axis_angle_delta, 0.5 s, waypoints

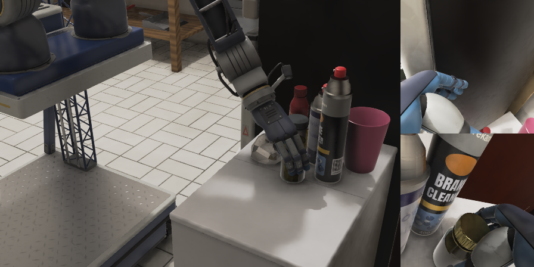R 825 -10 648, 25 22 -94, 76 -65 5, 71, tips 13 -2 105, 18 81 105, 3 80 105, -10 78 103. L 629 167 999, 75 -24 -62, -16 -97 19, 81, tips 13 10 103, 18 -89 104, 3 -89 105, -11 -90 102. Camera 1128 -778 1140, -49 73 -48, 84 55 -2

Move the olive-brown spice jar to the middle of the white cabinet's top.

right position: -0.4 -0.5 1.6; gripper: 7.0; thumb: 0.0 0.1 0.0; index: 0.0 0.0 0.0; middle: 0.0 0.1 0.0; ring: 0.0 0.3 -0.1
left position: 0.0 0.0 0.0; rotation: 0.07 -0.99 0.09 0.1
